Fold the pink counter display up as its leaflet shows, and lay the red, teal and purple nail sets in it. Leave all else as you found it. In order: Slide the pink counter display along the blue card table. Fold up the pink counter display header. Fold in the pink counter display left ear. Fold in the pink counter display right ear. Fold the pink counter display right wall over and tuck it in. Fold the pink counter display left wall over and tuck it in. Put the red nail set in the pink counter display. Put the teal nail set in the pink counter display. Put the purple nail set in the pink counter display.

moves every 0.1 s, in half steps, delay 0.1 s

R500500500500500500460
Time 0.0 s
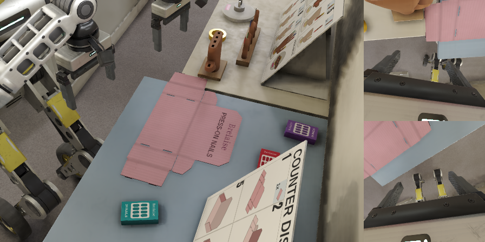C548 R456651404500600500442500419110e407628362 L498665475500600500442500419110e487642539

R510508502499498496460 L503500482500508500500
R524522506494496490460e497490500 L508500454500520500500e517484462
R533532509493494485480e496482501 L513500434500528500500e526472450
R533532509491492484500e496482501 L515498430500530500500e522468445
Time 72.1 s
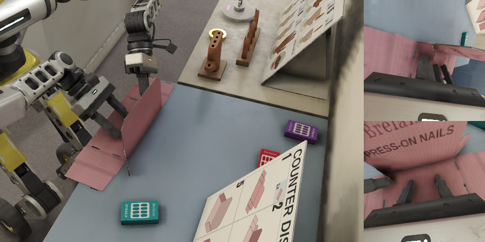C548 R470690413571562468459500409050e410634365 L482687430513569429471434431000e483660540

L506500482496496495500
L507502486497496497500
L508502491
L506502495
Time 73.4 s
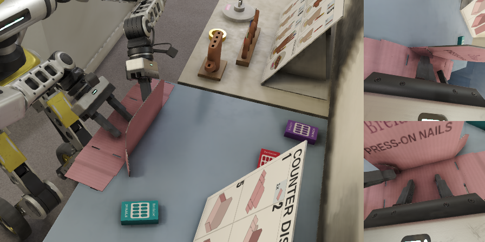C548 R470690413571562468459500409050e410634365 L485687426516567428471434431000e484663536

hold
L497502505
L493502514
L490500519504500499500
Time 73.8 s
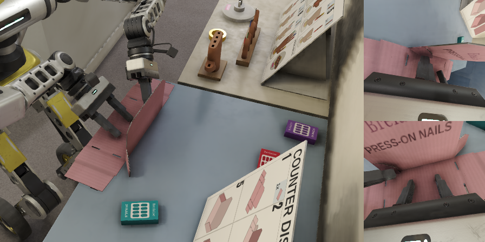C548 R470690413571562468459500409050e410634365 L484688427517567428471433431000e483662538

L490500522506498498500
L495500525506498495500
L499502530506500495500
L502502530507500496500
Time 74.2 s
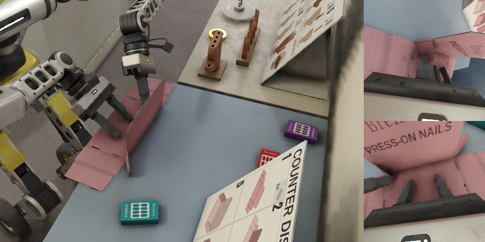C548 R470690413571562468459500409050e410634365 L483687432519569430470437429000e482660542

L507504530506498498500
L514502530506498498500
L519502529506500498500
L522502523505500496500
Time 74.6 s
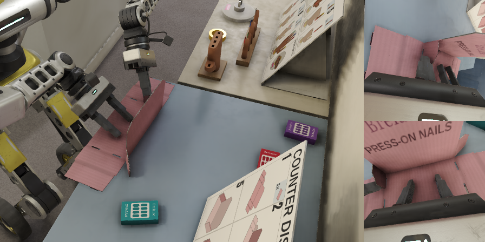C548 R470690413571562468459500409050e410634365 L485687439521572434469441426000e480656547

L523502518505500496500
L519500510504498499500
L515500506504498499500
L508502504502500499500
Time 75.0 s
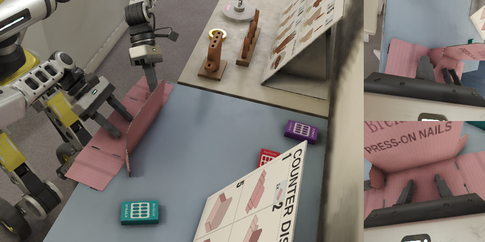C548 R470690413571562468459500409050e410634365 L489687443523573436468444424000e479654549

hold
hold
hold
R496512501502498506500 L494496502507502502500
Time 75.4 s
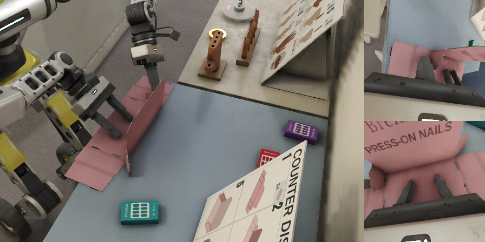C548 R470690413571562468459500409050e410634365 L489688443524573436468444423000e479654550

R494502500504496507460 L484494506513504502500
R491492489513496510460 L480492507514506501500e512490487
R488482479525496511462 L481494508514506501500e511494485
R482474466530496511500 L485494507514506501500e511498483
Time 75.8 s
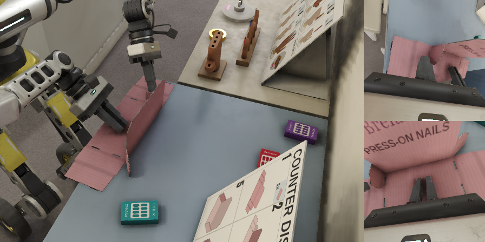C548 R468688410568569476461507408005e404632359 L486686445521580443466452420000e481653547

R475472455530496511500 L485496504515506503500
R474474451530498511500 L483494499517502499500
R476474450529496512500 L479494491519500492500
R482476447527494511500 L478496480521498488500
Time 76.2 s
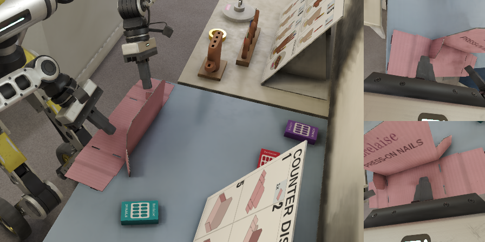C548 R463682400562578494462524411000e385630347 L482685444521586453463463415000e485654539

R488480442529492510500 L476496471521498488500
R496482436530492511500 L476496465519500489500
R504482434530492511500 L479496463518500487540
R513486444529492510500 L483498462514498483540
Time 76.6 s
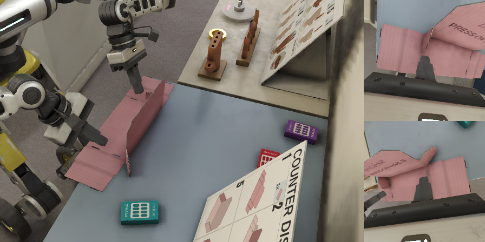C548 R462677387556581516464541416000e369632342 L477684437530589466461479410016e492656517

R522490458527490511500 L488502461509498477540e509484411
R534494472526488512500 L489506459507498474526e504474415
R544498481522486513500 L491508458507498474500e501470418
R552502485520486514500 L493510461507498474500e497466422
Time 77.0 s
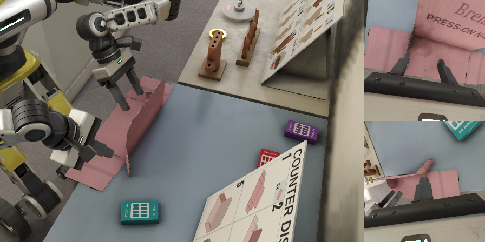C548 R469676379546581536467554422000e373635343 L474685428547584473460493409066e494651498

R558506491520486514500 L497510469505498475500e493464433
R558514504513490510500 L498510479503500482500e494474455
R555524516505496506500 L500510484498500488500e496486477
R538530517 L501512489496500493500e497492487
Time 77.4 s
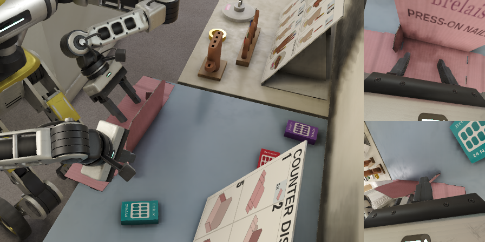C548 R481678380536580548468559426000e389639349 L474687423559577475460501408066e492646488

R519534513500500500500 L499514490496500493500e499494490
R506538508 L501514492496500493500e497490487
R502540506 L503512495496500493500e500492494
R501524504 Le499494496
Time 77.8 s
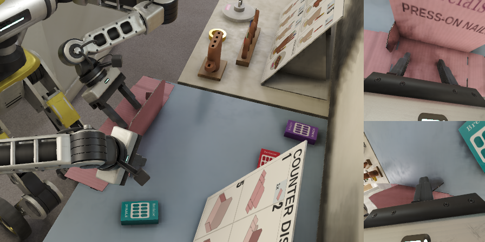C548 R484686382536580548468559426000e392642350 L474690421563573473461500408066e492644485

R500508500
hold
hold
R500500500 L500502500
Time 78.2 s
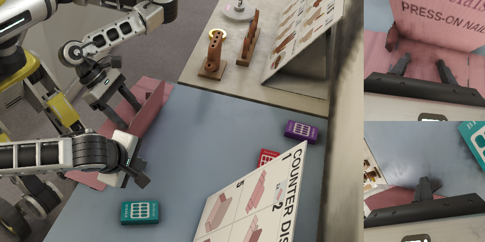C548 R484687382536580548468559426000e392643350 L474690421564572473460500408066e492643485

hold
L500504500
L500508500
L500512500
L500514500500500500500
L500516500
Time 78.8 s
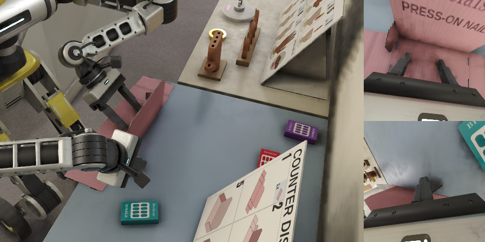C548 R484687382536580548468559426000e392643350 L474690421564571472460500408066e492644485

hold
hold
R490500495
R478498490502502499500 L500518500
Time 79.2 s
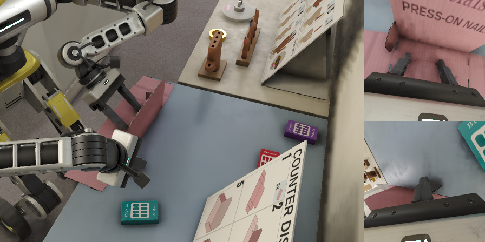C548 R484687382536580548468559426000e391643350 L474690421565571472460500408066e492644485

R472496482
R472498479
R473502483
R474502491502500499500
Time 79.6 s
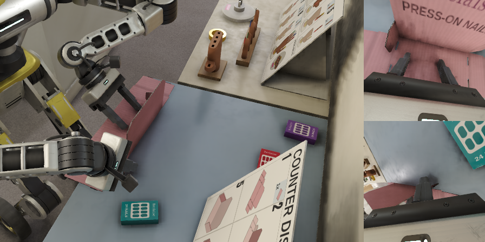C548 R477687379538579548468560426000e384643346 L474690421565570472460500408066e492644485

R476502494
R477502498
R480502501502502499500
R480502501e478494492
